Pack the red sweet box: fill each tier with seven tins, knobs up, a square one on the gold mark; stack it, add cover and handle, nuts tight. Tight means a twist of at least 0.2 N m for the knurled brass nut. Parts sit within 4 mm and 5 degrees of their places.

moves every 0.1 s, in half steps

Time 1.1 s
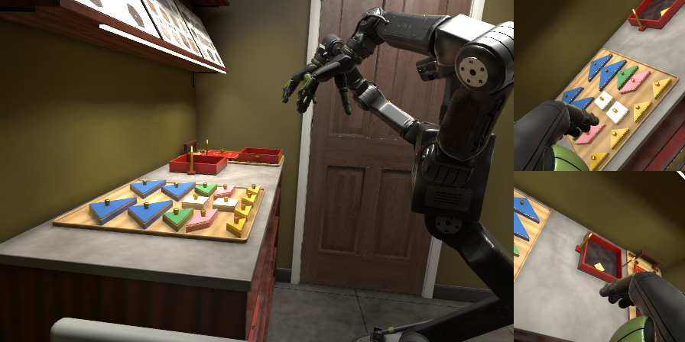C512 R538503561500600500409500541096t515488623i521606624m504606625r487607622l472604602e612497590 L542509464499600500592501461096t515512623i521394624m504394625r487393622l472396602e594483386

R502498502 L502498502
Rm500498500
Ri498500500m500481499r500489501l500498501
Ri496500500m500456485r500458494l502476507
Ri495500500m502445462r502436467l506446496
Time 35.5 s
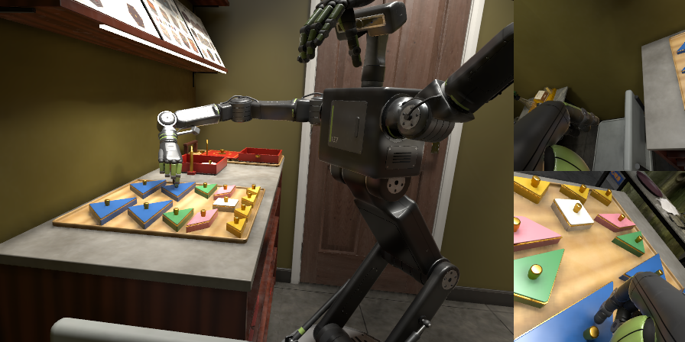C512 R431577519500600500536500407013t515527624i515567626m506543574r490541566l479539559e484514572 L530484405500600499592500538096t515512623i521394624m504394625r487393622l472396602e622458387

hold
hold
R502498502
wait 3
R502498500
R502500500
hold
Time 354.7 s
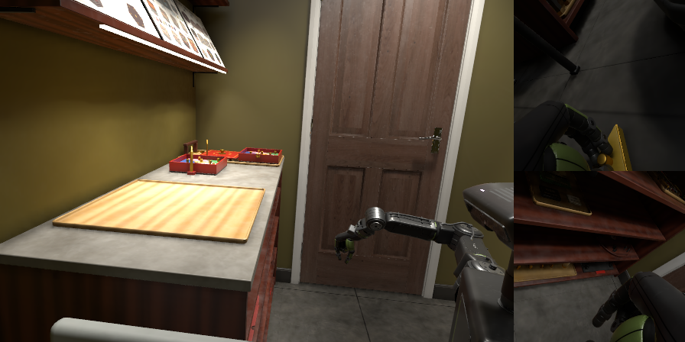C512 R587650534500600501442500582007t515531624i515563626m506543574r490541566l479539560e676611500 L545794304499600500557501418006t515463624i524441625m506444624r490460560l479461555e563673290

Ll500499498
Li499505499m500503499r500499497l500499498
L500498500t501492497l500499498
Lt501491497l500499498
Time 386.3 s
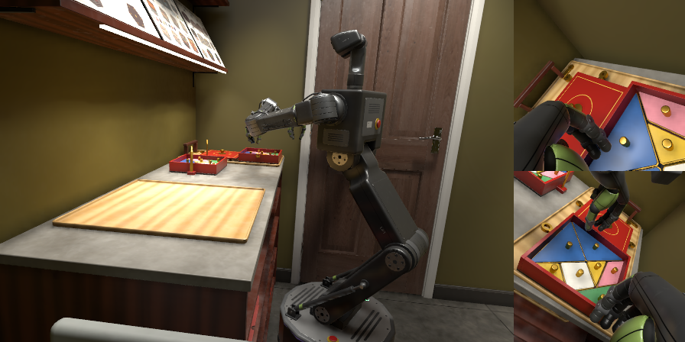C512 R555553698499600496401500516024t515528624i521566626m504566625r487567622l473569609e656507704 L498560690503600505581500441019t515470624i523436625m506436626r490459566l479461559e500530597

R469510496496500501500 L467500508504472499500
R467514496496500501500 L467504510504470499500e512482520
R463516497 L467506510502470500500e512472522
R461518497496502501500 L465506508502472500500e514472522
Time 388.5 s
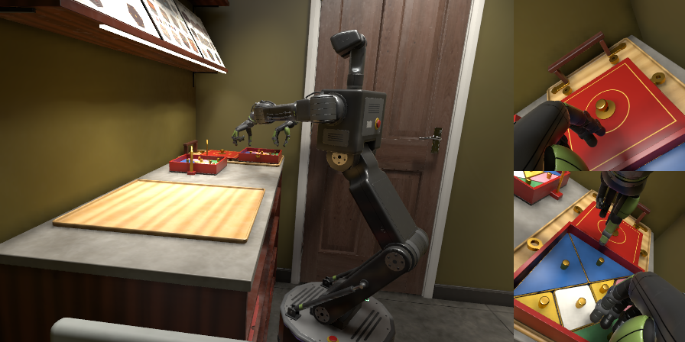C512 R535564697498599488402500517024t515528624i521566626m504566625r487567622l473569609e635509709 L481564696502599511599500485073t515497626i523406627m506413628r489452604l480462584e509518607

Li498488497m498481497r499448519l491436519
Lt500506499m499490498r500468501l495458500
Lr500485498l500482493
Lt500498501i500501500m500501500r500495499l501499500
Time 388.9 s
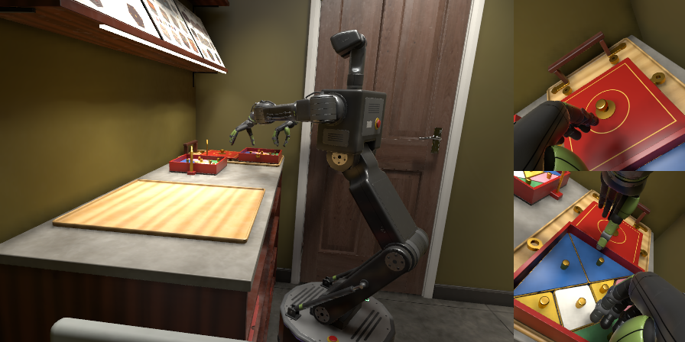C512 R535564697498599488402500517024t515528624i521566626m504566625r487567622l473569609e635509709 L481564696502599511599500485096t515512623i521394624m504394625r488398623l471401605e509518607

R501500496 Lt500484501i500512501m500512500r500510499l501505503
R501500494500500502500 L502498498t500489501i500513501l501506503
R501502492501500504500 L502500500t500487500i500513500m500512500r500511500l501508503e507492505
R500506490501500506500 L502504500t500489500i500512500m500512500r500512500l500508503e507492507
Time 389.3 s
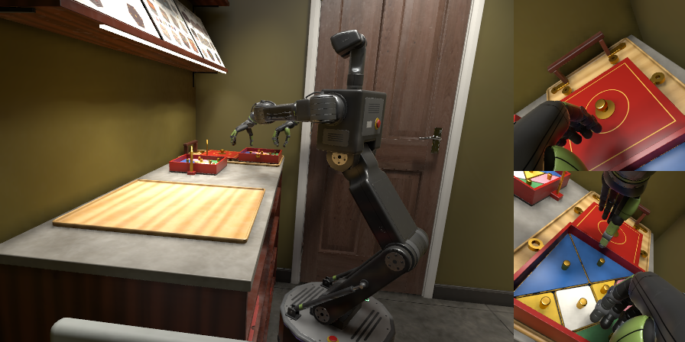C512 R534564697497599488402499517024t515528624i521566626m504566625r487567622l473569609e636509709 L481565697502599511599500485077t515499624i521408625m504406625r488406621l473405607e509518608

R500510490501502506500 L500504500t500487500i500512500m500512500r500513500l500509502e508496509
R500512490501502506500 L502506502t500486500i500513500m500512500r500512500l500515501e510500508
R500510490501500506500 L502506500t500489500i500512500m500512500r500512500
R501508492501500504500 L502506500t500490500i500512500m500512500r500512500l500510500
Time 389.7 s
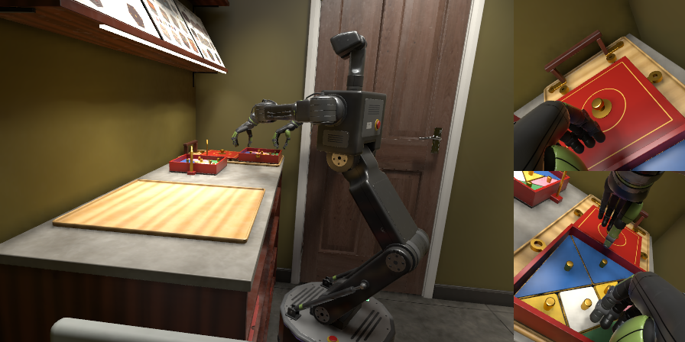C512 R534567695493599489402495518024t515528624i521566626m504566625r487567622l473569609e637511708 L481566697502599511599500485050t515485624i521421625m504419625r488419622l473420610e510517609

R501510494e500498500 L500512498t500491500i500510500m500512500r500512500l500509500
R499512496 L499512496t500492500i500505500m500505500r500505500l500504500
R500512498 L499512496t500497500i500503500m500505500r500504500l500504500
R502512498 L501514496t500501500m500501500l500502500
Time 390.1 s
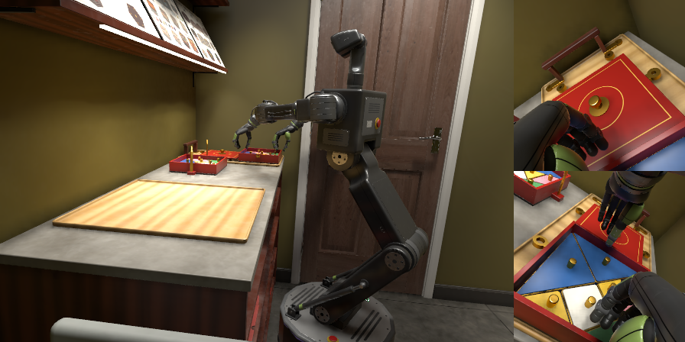C512 R534570695492599489402494518024t515528624i521566626m504566625r487567622l473569609e637512709 L481569698502599511599500485028t515474625i521432625m504431626r488431622l472429609e511518609

R502508498 L501512496t501496499i500504499m500503499
R501510496 L501512496t500499500i501500500m500501500
R499512496 L501514496t501495499i500502500m500502500
R500510498 L502512498t501492498i500503499m500502499
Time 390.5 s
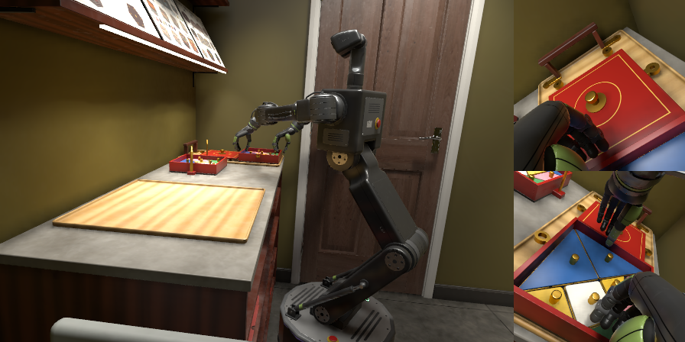C512 R534572695492599489402494518024t515528624i521566626m504566625r487567622l473569609e637513708 L481573698502599511599500485024t515473624i521434625m504434625r488433622l472431609e511520609

R500510498 L501510496t500500501i500499500m500501500
R502510498 L501510496t500503501m500499500
R501508496 L501508496i500497501
R501504496 L501506496t500502500
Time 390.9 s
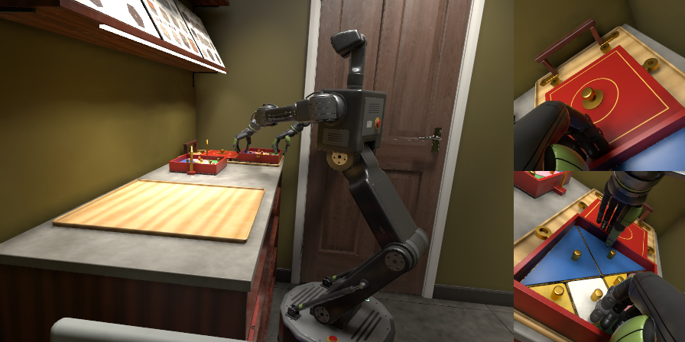C512 R534575695491599489402494518024t515528624i521566626m504566625r487567622l473569609e637514708 L481575698502599511599500485024t515472625i521434625m504434625r488433622l472431609e512522609

R500502498
R500500498
hold
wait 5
Rt500505500i500494500m500496500r500495500l500495500 L501496496t500495500i500505500m500505500r500505500l500505500
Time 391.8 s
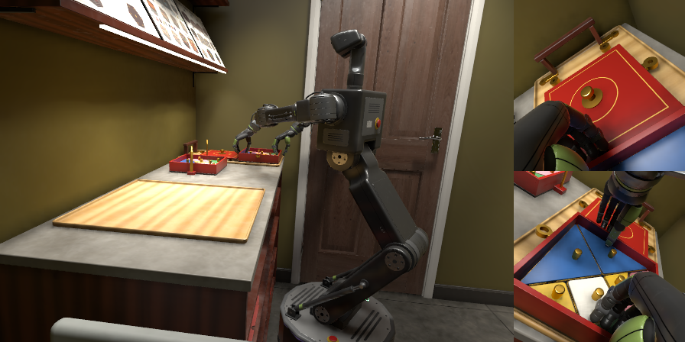C512 R534576695492599489402494518024t515528624i521566626m504566625r487567622l473569609e636514708 L481576698502599511599500485025t515473624i521433625m504433625r488433622l472431609e512522609

hold
Ri500494499m500496500r500495500l500495500 Lt500495500i500505500m500505500r500505500l500506500
Rt500504500i500493499m500496500r500495500l500495500 Lt500495500i500505500m500505500r500505500l500506500
Rt500504500m500496500r500495500l500496500 Lt500496500i500505500m500505500r500505500l500506500
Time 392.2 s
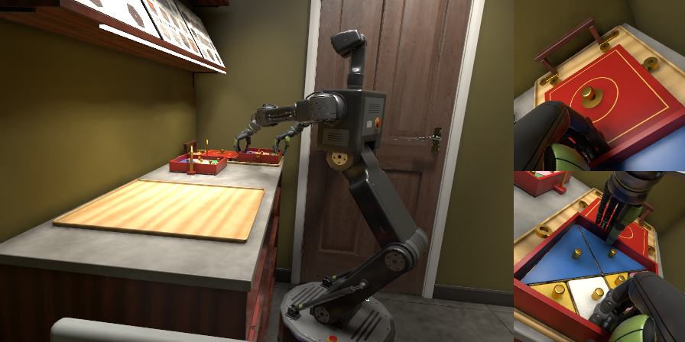C512 R534576695491599489402494518014t515532624i521560625m504562625r487562622l472563609e636514708 L481576698502599511599500485015t515468624i521439625m504439625r488438622l472436610e511522609

Rt500504500i500496500m500496500r500495500l500495500 Lt500496500i500506500m500505500r500505500l500506500
Rt500505500i500501500m500496500r500495500l500495500 Lt500495500i500506500m500505500r500505500l500506500
Rt500505500i500502500m500496500r500495500l500495500 Li500501500m500501500r500505500l500506500
Rt500505500m500496500r500499500l500495500 Lm500499500r500501500
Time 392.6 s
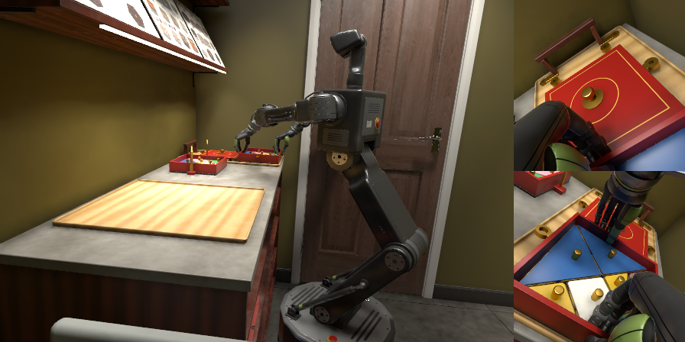C512 R534575695491599489402494518006t515537625i521558625m504557625r487556622l472557609e636514708 L481576698502599511599500485005t515463625i521444626m504444626r488444622l472445610e511522609

Rt500502499i500499500m499500500r500498499l501500500 Lt501486495i499509497m500504498r500503499l501502499
Rt501516494i500491497m500497498r501496498l501498500 Lt503473487i499517493m501508496r501505498l502503499
Rt503528486i499484494m500493496r501494498l501497499 Lt504465481i499521490m501511495r501507497l502504499
Rt505535481i499482492m501490495r501494497 Lt504467482l501503499
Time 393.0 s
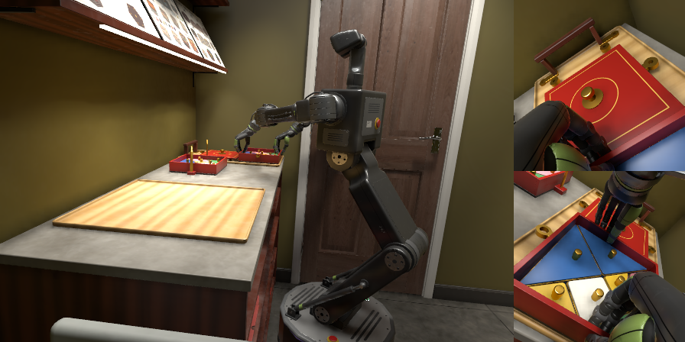C512 R534576695492599489402494518002t515539624i521556625m504556625r487556622l472556610e636514708 L481576697502599511599500484001t516461624i521445626m505445625r488445622l472445610e511522609

Rl501496499 Lt504466482i499520491l501504499
Rr501494497
hold
Rt504533483
Rr500495498
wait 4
R501496496
R501494496 L501494496
R502492498 L501490496
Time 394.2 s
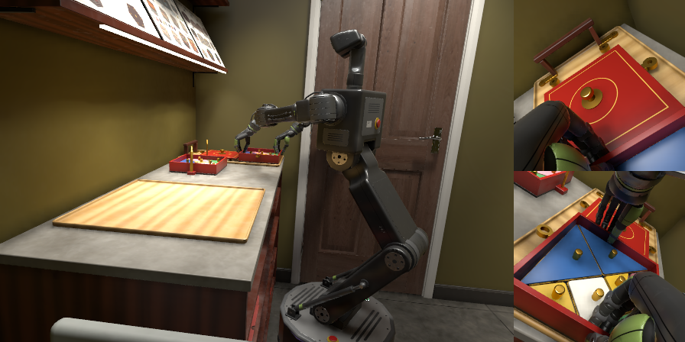C512 R534576695492599489402494517001t515540624i521555625m505556625r487556622l472556610e637514708 L481576698502599511599500484001t515461624i519446625m505445625r488445622l471446610e511522609

R500488498 L501488496
R500484498 L501484496
R499480496 L501480496
R499480496 L501480496
